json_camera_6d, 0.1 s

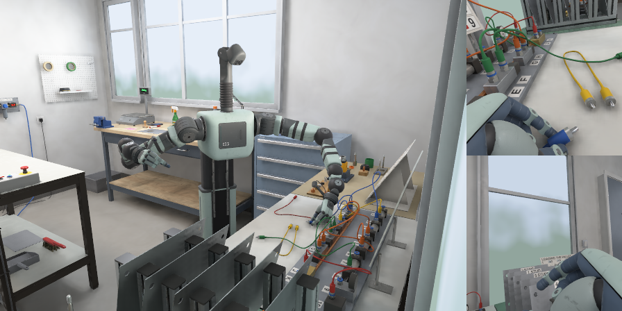R -239 31 1145, 88 45 -14, -4 -22 -97, 17, tips 12 19 105, 13 60 105, 5 37 62, -8 34 55. L 341 286 1377, -61 77 19, 0 -24 97, 2, tips 16 -28 104, 16 -49 106, 5 -36 59, -8 -33 53. Base. Camera 632, -1 -97 -25
{"right": {"position": [-0.239, 0.031, 1.145], "rotation": [0.471, -0.864, 0.176, -0.041, -0.221, -0.975], "gripper": 0.017, "thumb": [0.012, 0.019, 0.105], "index": [0.013, 0.060, 0.105], "middle": [0.005, 0.037, 0.062], "ring": [-0.008, 0.034, 0.055]}, "left": {"position": [0.341, 0.286, 1.377], "rotation": [-0.792, -0.592, -0.149, -0.002, -0.242, 0.970], "gripper": 0.002, "thumb": [0.016, -0.028, 0.104], "index": [0.016, -0.049, 0.106], "middle": [0.005, -0.036, 0.059], "ring": [-0.008, -0.033, 0.053]}, "base": [0.000, 0.000, 0.000]}

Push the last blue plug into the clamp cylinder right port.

{"right": {"position": [-0.239, 0.031, 1.145], "rotation": [0.472, -0.864, 0.175, -0.040, -0.220, -0.975], "gripper": 0.017, "thumb": [0.012, 0.019, 0.105], "index": [0.012, 0.060, 0.105], "middle": [0.005, 0.037, 0.062], "ring": [-0.008, 0.034, 0.055]}, "left": {"position": [0.341, 0.280, 1.377], "rotation": [-0.793, -0.590, -0.152, 0.000, -0.249, 0.968], "gripper": 0.000, "thumb": [0.014, -0.044, 0.098], "index": [0.017, -0.033, 0.099], "middle": [0.005, -0.036, 0.057], "ring": [-0.008, -0.033, 0.051]}, "base": [0.000, 0.000, 0.000]}
